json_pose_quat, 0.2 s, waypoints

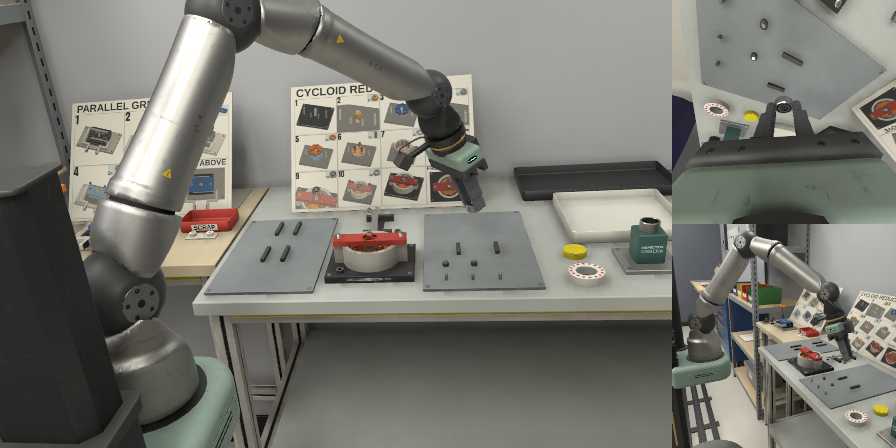R 460 -466 103, 20 -32 -93, 85 53 0, 24. Base. Camera -603 -403 518, 91 16 -39, 14 -99 -10
{"arm": {"position": [0.460, -0.466, 0.103], "rotation": [0.168, 0.474, 0.859, -0.093], "gripper": 0.024}, "base": [0.000, 0.000, 0.000]}

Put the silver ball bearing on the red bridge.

{"arm": {"position": [0.449, -0.416, 0.110], "rotation": [0.171, 0.439, 0.878, -0.086], "gripper": 0.000}}
